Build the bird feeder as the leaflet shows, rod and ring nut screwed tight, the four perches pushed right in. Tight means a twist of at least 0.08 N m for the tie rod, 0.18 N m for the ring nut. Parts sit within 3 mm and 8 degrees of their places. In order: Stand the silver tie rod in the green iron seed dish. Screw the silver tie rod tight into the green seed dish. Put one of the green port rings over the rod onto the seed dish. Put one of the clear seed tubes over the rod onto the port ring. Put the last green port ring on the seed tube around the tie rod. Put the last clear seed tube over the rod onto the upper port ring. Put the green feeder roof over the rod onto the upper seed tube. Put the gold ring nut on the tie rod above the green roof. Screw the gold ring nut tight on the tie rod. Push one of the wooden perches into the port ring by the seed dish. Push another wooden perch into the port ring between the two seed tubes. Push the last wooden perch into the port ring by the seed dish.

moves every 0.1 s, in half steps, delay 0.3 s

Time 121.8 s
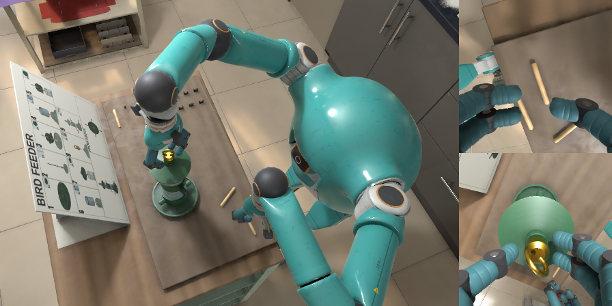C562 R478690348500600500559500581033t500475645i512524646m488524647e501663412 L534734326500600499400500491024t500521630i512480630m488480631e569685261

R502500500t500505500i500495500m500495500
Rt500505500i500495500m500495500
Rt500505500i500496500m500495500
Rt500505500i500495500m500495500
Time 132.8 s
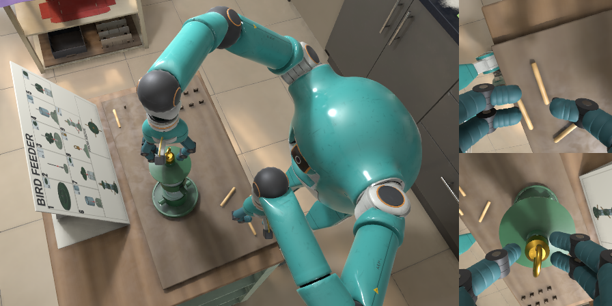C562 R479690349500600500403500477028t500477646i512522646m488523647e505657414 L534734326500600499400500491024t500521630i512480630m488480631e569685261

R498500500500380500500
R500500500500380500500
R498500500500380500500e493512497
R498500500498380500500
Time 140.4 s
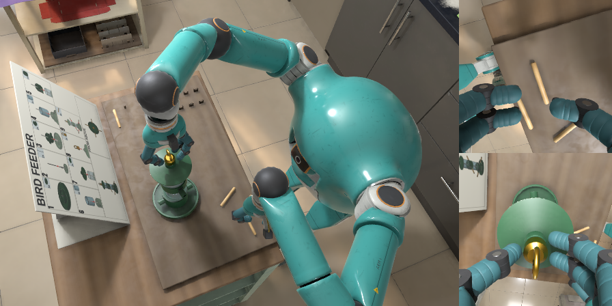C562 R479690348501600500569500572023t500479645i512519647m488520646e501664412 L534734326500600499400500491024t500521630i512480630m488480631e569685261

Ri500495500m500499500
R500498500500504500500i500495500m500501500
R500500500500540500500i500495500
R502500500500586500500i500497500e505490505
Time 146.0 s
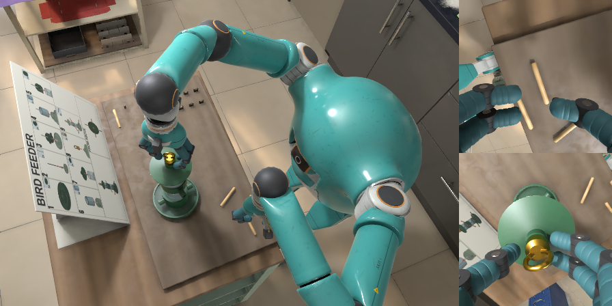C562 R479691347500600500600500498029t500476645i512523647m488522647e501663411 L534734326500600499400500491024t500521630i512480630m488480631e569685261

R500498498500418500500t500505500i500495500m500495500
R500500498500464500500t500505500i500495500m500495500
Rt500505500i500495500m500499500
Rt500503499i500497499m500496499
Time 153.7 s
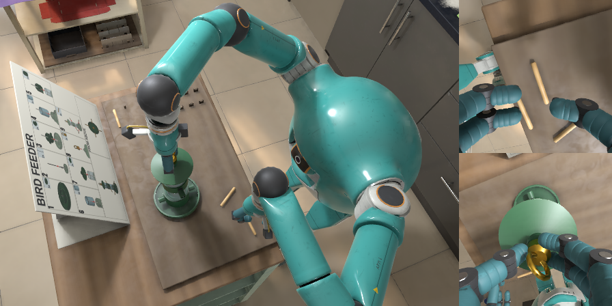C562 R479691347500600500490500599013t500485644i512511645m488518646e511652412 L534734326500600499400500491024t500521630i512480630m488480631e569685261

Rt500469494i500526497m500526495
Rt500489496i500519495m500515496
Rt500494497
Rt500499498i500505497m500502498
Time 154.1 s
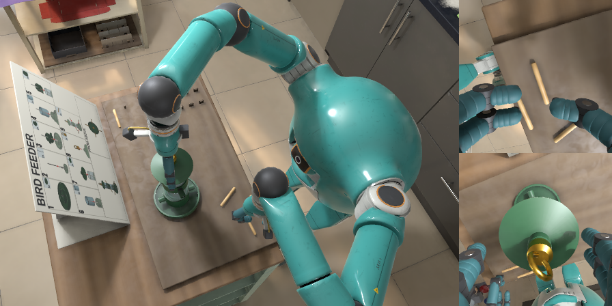C562 R480692347500600500489500599115t500431648i512562650m488565649e511652413 L534734326500600499400500491024t500521630i512480630m488480631e569685261

R503488504500498500500t500508499i500492499m500490499 L500512500
R506470507500492500500t500514500i500489500m500489500 L498528498502500500500
R510458518500476500500t500513500i500489500m500489500 L498546498502498500500
R515458536500458502500t500508500i500489500m500489500 L498558498
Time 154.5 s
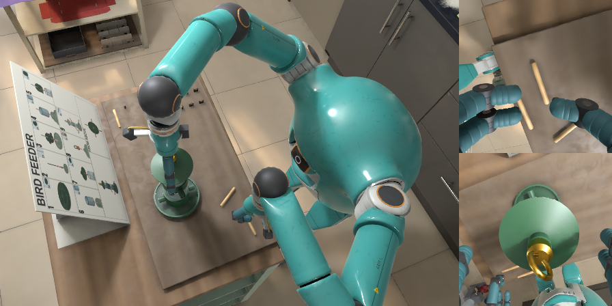C562 R480691347501600500489500599123t500429646i512569647m488569647e511651413 L534735326500600499400500491024t500521630i512480630m488480631e568685261

R510476557498436502500t500505500i500489500m500489500e494484560 L498560500
R497502576500420500500t500504500i500489500m500489500e482496583 L500554500
R476532582500416500500t500505499i500489499m500489499e469516588 L500540500
R454554583500418500500t500507500i500489495m500489495e460534586 L500526500t500498500i500501501m500502500e500508498
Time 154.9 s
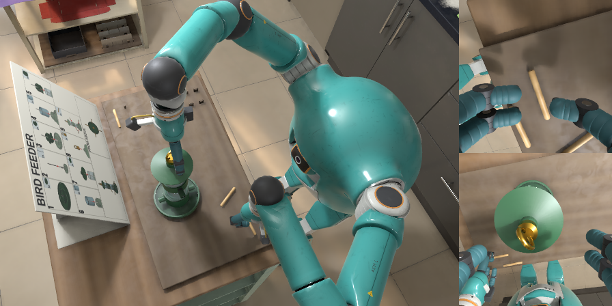C562 R482684355500600500460500591095t500443646i512554647m488555647e511649420 L533746325500600500400500490024t500521630i512480630m488480631e567691259

R436568578500424500500t500508500i500488490m500488490e458544576 L500514500t500495500i500504501m500505500e502502500
R427570574500430500500t500509498i500488485m500487485e464546564 Lt500495500i500505500m500505500
R424574568500436500500t500509495i500489489m500489489 L500502500t500496500i500505500m500505500
R422576567500440500500t500509491i500490493m500490493 Lt500497500i500505500m500505500
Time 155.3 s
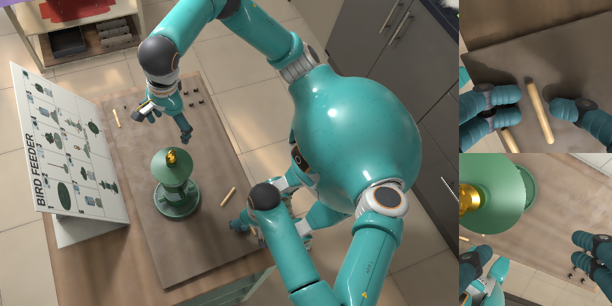C562 R473693372500600500415500553072t500450646i512539642m488539642e504654438 L533753325500600500400500490021t500519630i512481631m488482631e567693259

R421576563500442500500t500510488i500490498m500491498 Li500505500m500505500
R419576561500442500500t500511488i500489499m500489499 Lt500497500i500505500m500505500
R419576561500444502500t500509493i500495500m500495500e480542522 L500502500t500497500i500505500m500505500
R419576561500448502500t500507497i500495500m500495500 Lt500496500i500505500m500505500
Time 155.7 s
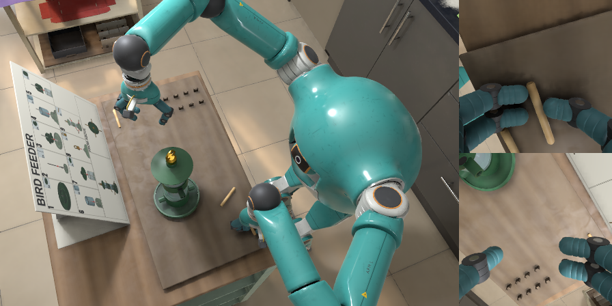C562 R457710386501600500400501510046t500463637i512526631m488526631e497666448 L533753325500600500400500490011t500515629i512487631m488488631e567693259

R422574559500456502500t500505499m500497500 Lt500496500i500505500m500505500
R426570556498464500500t500505500 Lt500500499i500500499m500500499
R436558548498476500500t500507500 Lt500498498i500502498m500502498
R452544534500488502500
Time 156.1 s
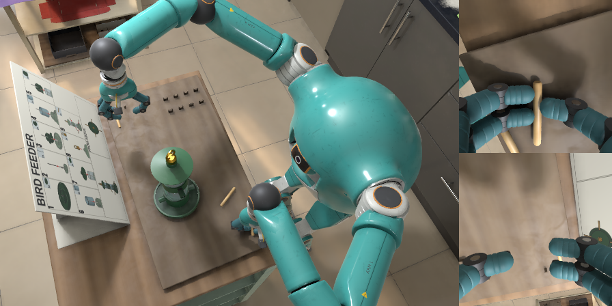C562 R440726400501600500404501472028t500473629i512519631m488519631e492676452 L533753326500600500400500490003t500512630i512491631m488493631e567693259

R473526518t500505500 L500498500t500497499
Rt500501499i500498499m500498499 L500490500
R498500500t500499500i500499500m500500501 L500476500
Rt500501500m500499500 L500462500
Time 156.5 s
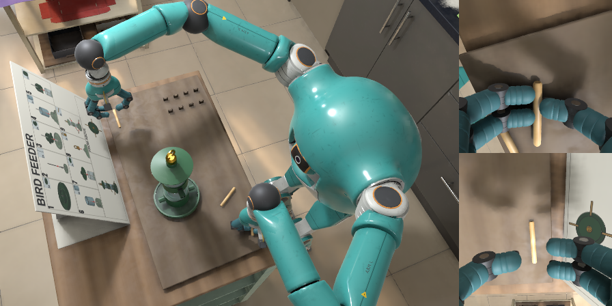C562 R429736407501600500408501461021t500479629i512518631m488518630e490682451 L533753325500600500400500490003t500512629i512491630m488493630e567693259

R500500500i500501500m500501500 L500454500t500496498i500503499m500503499
Ri500501500 L500456500m500504499
L500470500t500495497i500504499
Lm500505498
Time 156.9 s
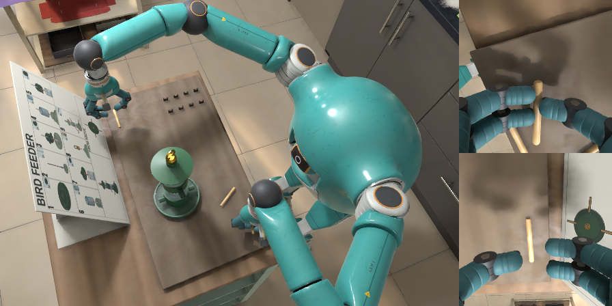C562 R429736407500600500408500461019t500480629i512517630m488517631e489682451 L533747326500600500400500490002t500512629i512492630m488493630e568691259

Lt500494496i500505498m500506497
Lt500493496
hold
L483500497502504502500t500492495i500506497m500507496
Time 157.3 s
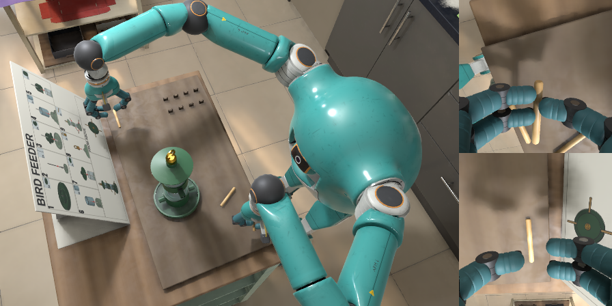C562 R429736407500600500408500461019t500481629i512517630m488518630e489682451 L533742326500600500400500490002t500512629i512492630m488493631e568688260

L460500496505512503500t500491495m500508496
L432498495507522505500i500507497e483510508
L405498495509534506500t500491494e472514514
Re502496500 L387498494512544510500e465522517
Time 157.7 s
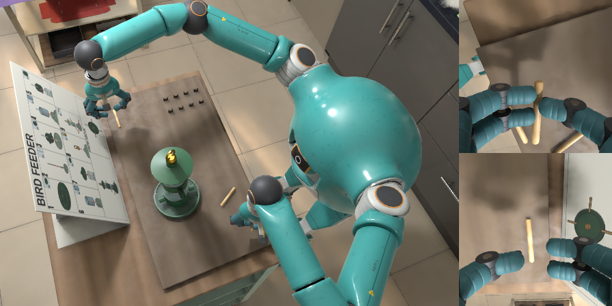C562 R429736407500600500408500461019t500481629i512517630m488518630e489682451 L529742325499600502400499494002t500512630i512493630m488493631e567689260

L380498494515550513500e461526520
L376496493513552516500
L374500495514552518500
L374498501514554520500
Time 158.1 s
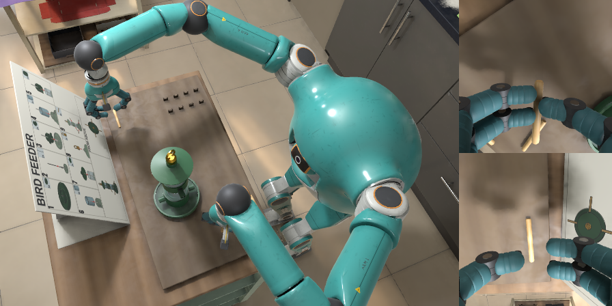C562 R429736407500600500408500461019t500481629i512517630m488518630e490682451 L507741324495599511403493524002t500512630i512493631m488493631e560693263

L375500505513554524500
L376500515511556526500
L378502525512556528500
L393508536510552529500
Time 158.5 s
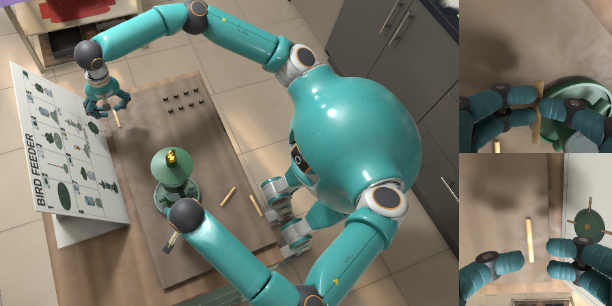C562 R429736407500600500408500461019t500481629i512517630m488518630e489682451 L480741323490597524421478558001t500512630i512493631m488493631e549700272

L417516545507544525500
L448518545506530519500
L473516538504516511500
L490510522501508506500
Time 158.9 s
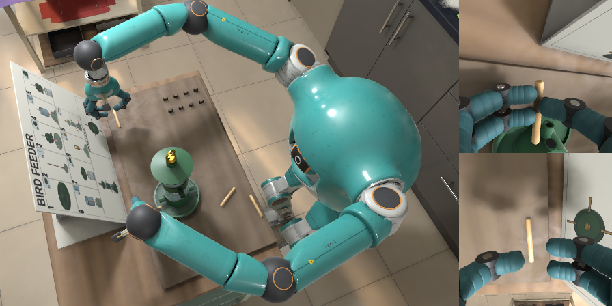C562 R429736407500600500408500461019t500481629i512517630m488518630e489682451 L458743330485592536453461580001t500512630i512493631m488493631e537704288

hold
hold
hold
R504514501 L504504497500496502500
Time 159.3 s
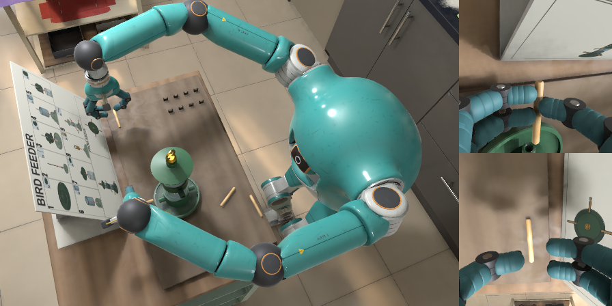C562 R429736407500600500408500461019t500481629i512517630m488518630e489682451 L454746336484591539462458583001t500512630i512493631m488493631e534706292

R509532502 L507506494500494502500
R511550502 L509506494500494502500
R509560502500502500500e499514516 L509504496
R507558503e498514513 L510504500500498500500
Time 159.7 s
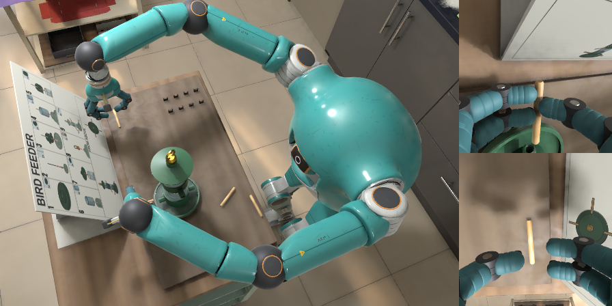C562 R430739408500600500408500461019t500481629i512517630m488518630e489683453 L455746335482591538461457582001t500512630i512493631m488493631e536707290

R502550502e497514507 L511502504
R500538500 L515502505i500505497
R500522500t500504500i500496500m500496500 L518500507
R500510500t500505500i500495500 L520500508t500492494m500507496
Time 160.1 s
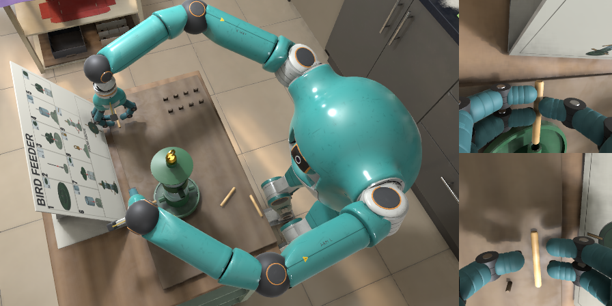C562 R431751408500600500408500462019t500481629i512517630m488518630e489686455 L457747335480590538459457581001t500512630i512493631m488493631e537707287

Rm500496500 L520500508
Rt500503500i500495500m500496500 L516500507
Rt500503501i500495501m500496501 L511500506
Rm500496501 L507500503
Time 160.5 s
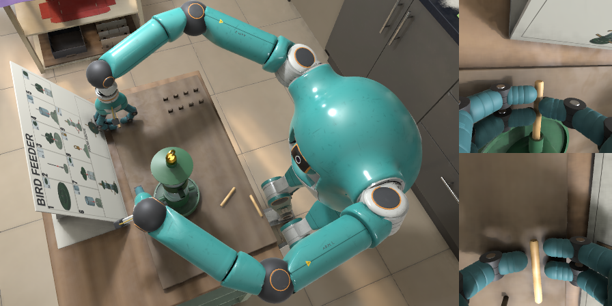C562 R431754408500600500408500462012t500485629i512514630m488515630e489687455 L461747336480590538459457581001t500512630i512493631m488493631e539707284

Rt500503500i500495500m500496500
Rt500499500i500495500m500495500
Rt500500499i500499499m500499499
Rt500503498i500498499m500498499
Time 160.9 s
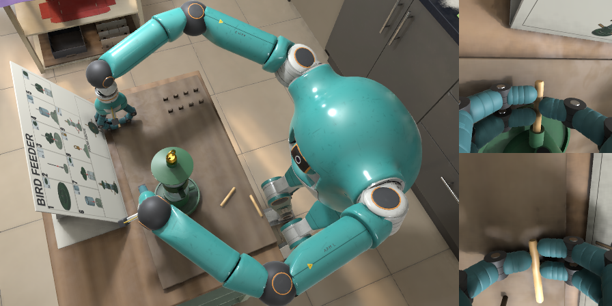C562 R431754408500600500408500462005t500488630i512509631m488511631e489687455 L462747337480590538459457581001t500512630i512493631m488493631e540707283

R502504502t500507496i500497497m500497498
Rt500508496i500495497m500496498
Rt500506497
R502498500t500503499i500498499m500498499
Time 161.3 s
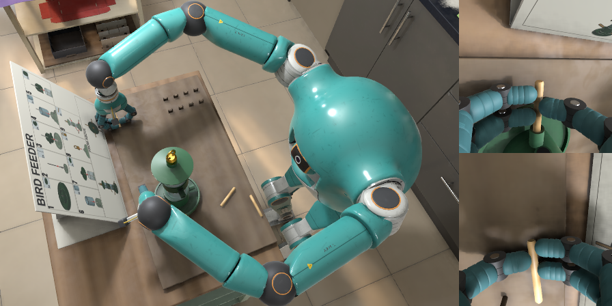C562 R431754408500600500408500462002t500489629i512508630m488509630e489687455 L462747337480590538459457581001t500512630i512493631m488493631e540707283

R502488500t500502500i500498500m500498500
R502472500
R500456502
R500452502t500504498i500496499m500497499
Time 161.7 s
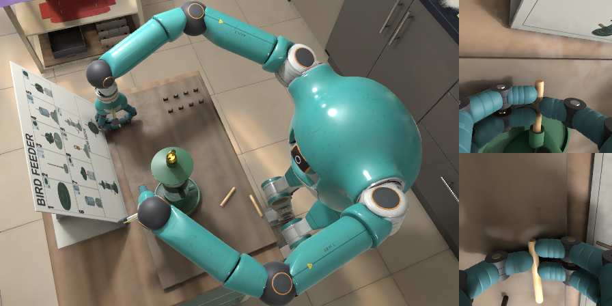C562 R431753408500600500408500462002t500489629i512508630m488509630e489687455 L462747337480590538459457581001t500512630i512493631m488493631e540707283

R500458500t500505497i500496498
R500476500t500506497i500495498m500496498
Rt500506496i500495497
Rt500507496i500494497m500495498
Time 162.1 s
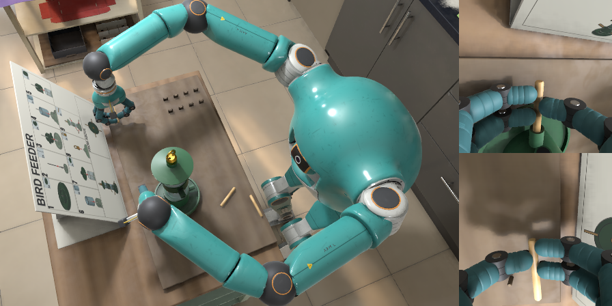C562 R431744408500600500407500462002t500489630i512507631m488508630e490684455 L462747337480590538459457581001t500512630i512493631m488493631e540707283

hold
R504498499500496500500 Lt500493495i500504498m500505497
R511492492500482500500t500508495i500493496m500494497 Lt500498498i500501499m500502499
R519484484500462500500t500509494i500492495 L502498502t500501500i500499500m500499500
